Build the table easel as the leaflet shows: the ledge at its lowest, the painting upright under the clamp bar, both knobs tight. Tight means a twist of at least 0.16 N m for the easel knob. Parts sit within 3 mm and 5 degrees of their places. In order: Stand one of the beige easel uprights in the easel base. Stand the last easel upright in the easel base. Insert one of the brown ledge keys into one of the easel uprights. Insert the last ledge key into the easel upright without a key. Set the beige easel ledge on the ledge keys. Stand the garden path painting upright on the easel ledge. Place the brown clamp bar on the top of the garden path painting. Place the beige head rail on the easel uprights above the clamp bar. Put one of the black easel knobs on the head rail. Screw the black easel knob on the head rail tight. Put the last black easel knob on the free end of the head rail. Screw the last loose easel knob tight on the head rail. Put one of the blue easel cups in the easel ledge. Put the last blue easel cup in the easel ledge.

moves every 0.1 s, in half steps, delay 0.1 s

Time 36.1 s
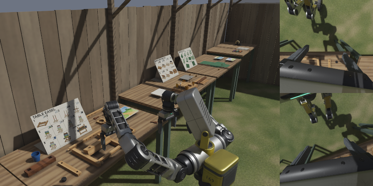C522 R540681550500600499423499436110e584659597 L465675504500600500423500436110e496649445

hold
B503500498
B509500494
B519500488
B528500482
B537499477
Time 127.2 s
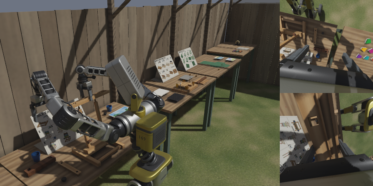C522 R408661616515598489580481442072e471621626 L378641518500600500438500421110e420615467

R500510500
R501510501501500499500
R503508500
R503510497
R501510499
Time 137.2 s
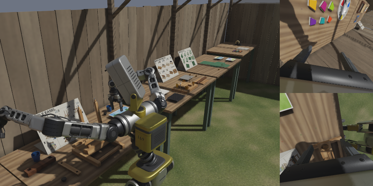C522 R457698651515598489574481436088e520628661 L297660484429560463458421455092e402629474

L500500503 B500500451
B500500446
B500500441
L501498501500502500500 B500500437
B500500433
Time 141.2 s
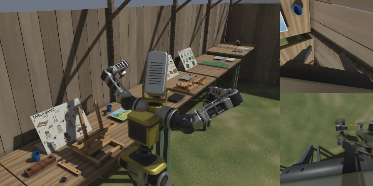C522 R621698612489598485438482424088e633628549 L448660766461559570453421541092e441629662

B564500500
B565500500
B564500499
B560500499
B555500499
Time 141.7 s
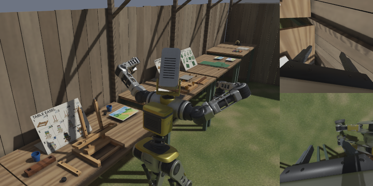C522 R644698639489598485438481424088e656628576 L472660794461560570453421541092e465629689

B549500500
B541500500
B532500500
R499498499 B522500500
B511500500
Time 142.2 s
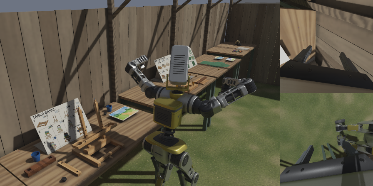C522 R661698658489598485438481424088e673628596 L490660813461560570454421541092e482629708

hold
hold
hold
hold
hold
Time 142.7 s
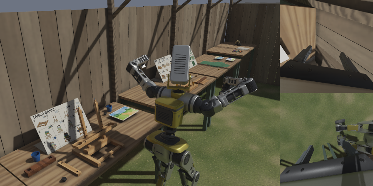C522 R663698660489598485438481424088e674628598 L491660815461560570454421541092e484629710

hold
L496506513506500503500
L490512530513500504500
L481524548521502507500
L475534562528504511500
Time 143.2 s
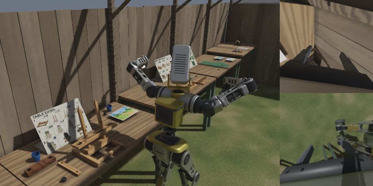C522 R663698660489598485438481424088e675628598 L490661818460556573455419537092e485630712

L474540567531508511500
L477540564531516511500
L474542553528522511500
L472544543524526510500
L469542529518530510500
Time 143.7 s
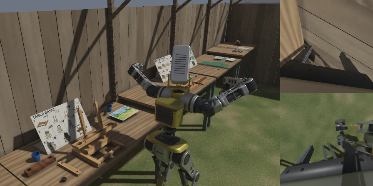C522 R663698660489598485438481424088e675628598 L483672835465529589467407517092e486641718

L466540517513534510500
L460538503509534508500
L457536492503534508500
L447532476496534507500
L439528462493532507500
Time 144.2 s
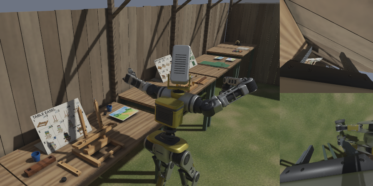C522 R663698660489598485438481424088e675628598 L473683839492518598479403516092e477657715

L452518458494530503500
L463512458496524501500
L464508457496520501500
L463506452496520499500
L454510435496524499500
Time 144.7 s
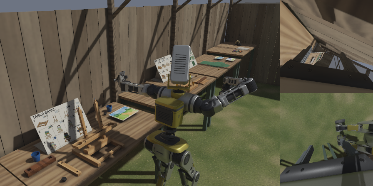C522 R663698660489598485438481424088e675628598 L460688828516523596488404525092e469669706

L447514420497528497500
L448522413497526497500
L458530411497522497500
L464536411497520497500
L469540411497520497500
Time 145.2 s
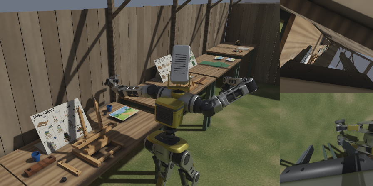C522 R663698660489598485438481424088e675628598 L446693806538526589492405531092e463677696

L472544411499518499500
L475546411500516500500
L478546411500514500500
L479544410501512499500
L479542410503512500500
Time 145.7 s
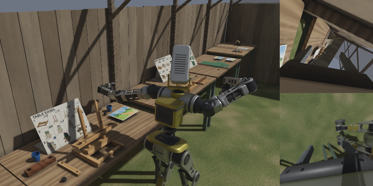C522 R663698660489598485438481424088e675628598 L438706781551527581496406534092e459683684

L479544407503512503500
L484544405506510506500
L486544405507506507500
L485542407507504507500e504530442
L484540405507504507500e505526449
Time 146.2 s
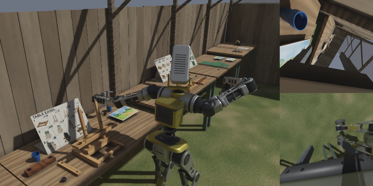C522 R663698660489598485438481424088e675628598 L433718755557526578503404530092e457690669

L488542407507504507500
L491540407506504508500
L495538405506504508500
L501540408506502508500
L509548419503502508500
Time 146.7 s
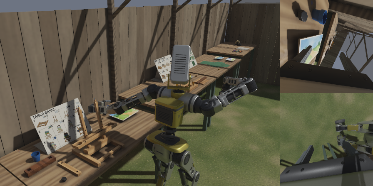C522 R663698660489598485438481424088e675628598 L429729728558525578511403523092e459696653

L515550442501502507500
L517538480503500503500
L513524507
L506512511
L501504504
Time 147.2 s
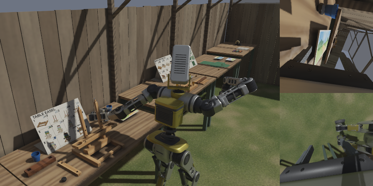C522 R663698660489598485438481424088e675628598 L432740717557525578516403520092e463700646

hold
hold
L504502507
L510504513
L519508524
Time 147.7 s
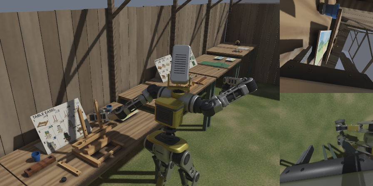C522 R663698660489598485438481424088e675628598 L433741718557526578516403520092e463701646

L524510532
L526510537
L523510537
L519508530
L511506517
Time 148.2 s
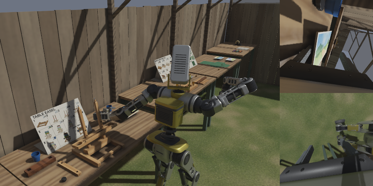C522 R663698660489598485438481424088e675628598 L440743727557525578516403520092e465704647

L504502507
hold
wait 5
L499500499
hold
hold
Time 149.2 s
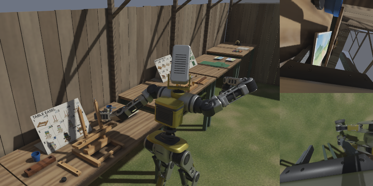C522 R663698660489598485438481424088e675628598 L441744729557526578516403520092e465705647

L500500500500502500500
L500500500500502500460
L501500501500500500460
L501500501500500500460
L500500500500500500460
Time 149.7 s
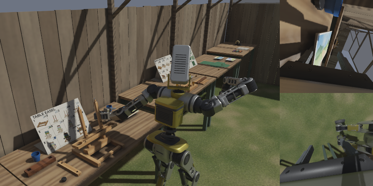C522 R663698660489598485438481424088e675628598 L440744729557526578516403520060e465704648

L500500500500500500460
L500498500500500500478
hold
hold
hold
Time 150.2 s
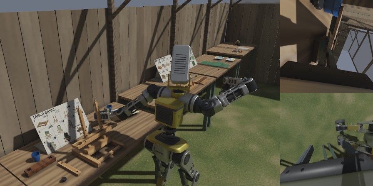C522 R663698660489598485438481424088e675628598 L441743729558525578515403520006e465705648

hold
L500496497500500500500
L499484496501500499500e503504494
L497470494507500496500e501502493
L496456493513500490500e499498493
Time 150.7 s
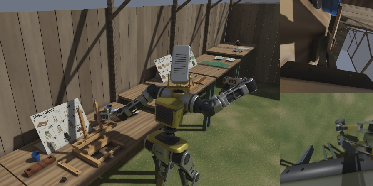C522 R663698660489598485438481424088e675628598 L441742728558523578514403518005e466705647

L496448493515500487500e500500494
L497448494515500490500e500500497
L499460496511502491500e501500499
L497476497507500493500
L497488500504500496500
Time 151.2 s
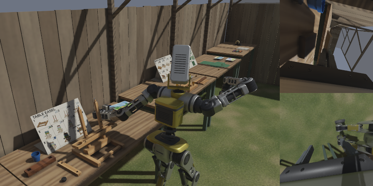C522 R663698660489598485438481424088e675628598 L440730727559510580506400507005e466705646

L500496500
hold
L500500500501500499500
hold
hold
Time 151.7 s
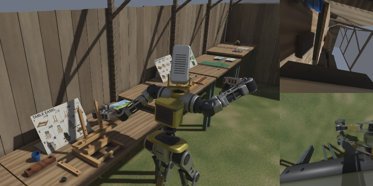C522 R663698660489598485438481424088e675628598 L439729727560507580505400506005e465705646

L510486510506504497500
L521472521508510497500
L533452532513518496500
L543436542517526494500
L551426548518530496500
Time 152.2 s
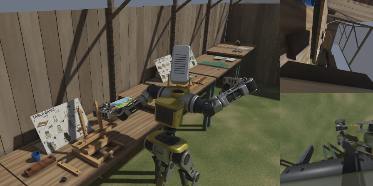C522 R663698660489598485438481424088e675628598 L444723731566502575503400500005e465705649

L554424545518530496500
L560422539517530494500
L561420535516530496500
L561422529516532498500
L561424523516532498500
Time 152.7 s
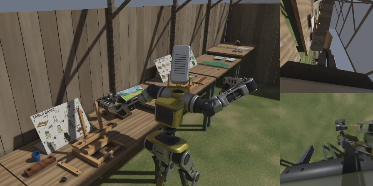C522 R663698660489598485438481424088e675628598 L459701743585488552497401483005e462701662

L562426522516532498500
L564430521514532500500
L567430518513532501500
L567428515513532504500
L568426508513532504500
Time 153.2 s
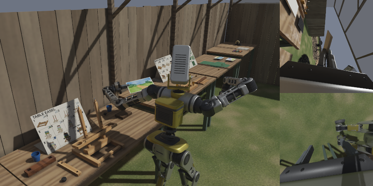C522 R663698660489598485438481424088e675628598 L477681749597484521490404472005e461696676

L568428502511530506500
L569432501511528508500
L572434504510526510500
L576434508509522511500
L579436511509516514500
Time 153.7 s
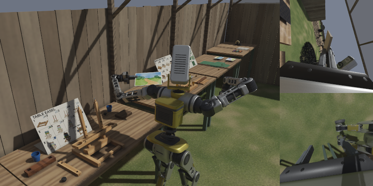C522 R663698660489598485438481424088e675628598 L497662750599492491489407464005e462687689

L578436509509514514500
L576434505509516514500
L578434501510516513500
L578434495510518513500
L576434491510520515500
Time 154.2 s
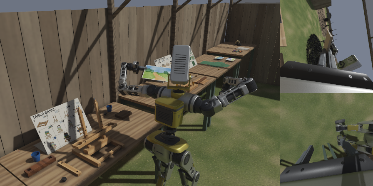C522 R663698660489598485438481424088e675628598 L519644752596508474496410457005e466672702

L575434487510520515500
L575438484509520514500
L576440482509520514500
L573438482510518515500
L568440482511514514500
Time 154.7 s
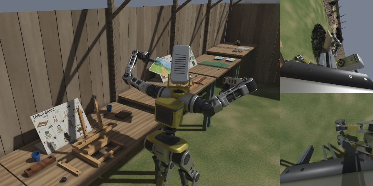C522 R663698660489598485438481424088e675628598 L540626748587526457500414448005e477651713

L551454485507510510500
L532472490504506504500e531472511
L513488496501502501500e516492507
L503496500500500500500e503498503
Le499500501
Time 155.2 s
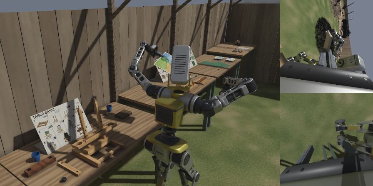C522 R663698660489598485438481424088e674629598 L552616745580537452504418442005e487639717

hold
hold
hold
B498500503
B496500509
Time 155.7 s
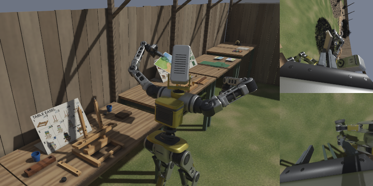C522 R663698660489598485438481424088e675628598 L552615745580537453504418442005e487638717

B493500515
L499498499499500499500 B490500522
L499498499 B487500528
B485499533
R499500501 L496500499 B483499539
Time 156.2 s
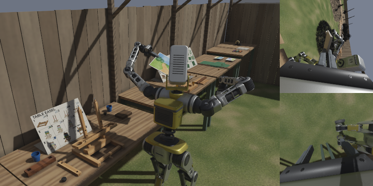C522 R655698664490598484444481419088e672628602 L538615740583537459508418443005e477638709

B480499545
B478499550
L499498499 B476499554
B474499559
B471498563
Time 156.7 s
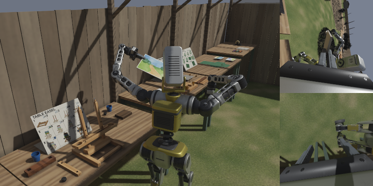C522 R637698672493598482460481410088e666628614 L507616724590537476519418445005e454639683

B470498567
R499498499 B469498571
B467498574
L499500499 B466498576
B465497579
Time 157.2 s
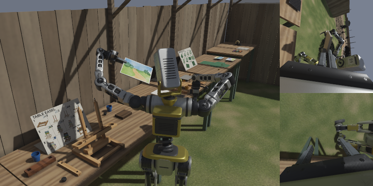C522 R608698676498598481486481403088e652628627 L469616691593537501533418453005e430639639

B464497581
B464497582
R500500500 L501498499499500499500 B464497582
B463497582
B463498582
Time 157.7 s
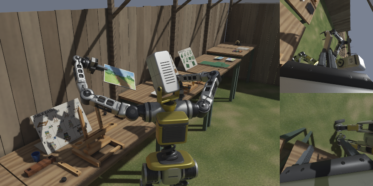C522 R574698671504598482517481403088e632628639 L438616641588537530546418466005e417639580

B464498582
B464497581
B465497579
B466498577
B467498575
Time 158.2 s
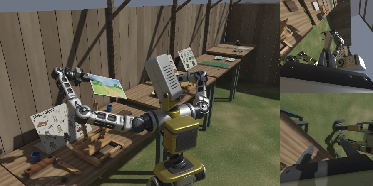C522 R545698656510598484546481413088e609628643 L425615585575537556554418481005e424639520

B468498572
B470498568
L501498501 B471498564
B473498560
B475499555
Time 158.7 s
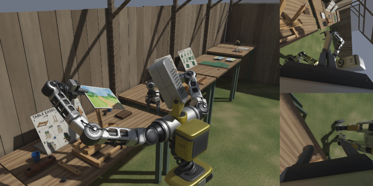C522 R524698636514598487568481429088e589628640 L427616536557537573557418497005e444639472

R501500501 B478499551
B480499546
B482499540
L500498503 B484500534
B487500529
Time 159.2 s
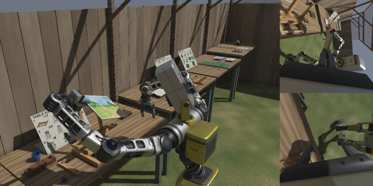C522 R514698620516598490579481442088e576628636 L436615505543537583557418507005e466639443

B490500523
R501502501 L500500503 B493500517
B496500511
R501500501
L499500501
